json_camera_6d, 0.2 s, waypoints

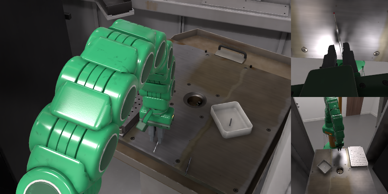R 35 127 1115, 2 74 67, 95 21 -25, 16. Camera 882, -2 -74 -67
{"arm": {"position": [0.035, 0.127, 1.115], "rotation": [0.326, -0.638, 0.698, 0.945, 0.208, -0.251], "gripper": 0.016}}

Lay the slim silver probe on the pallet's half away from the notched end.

{"arm": {"position": [0.038, 0.143, 1.130], "rotation": [0.333, -0.634, 0.698, 0.943, 0.216, -0.254], "gripper": 0.015}}
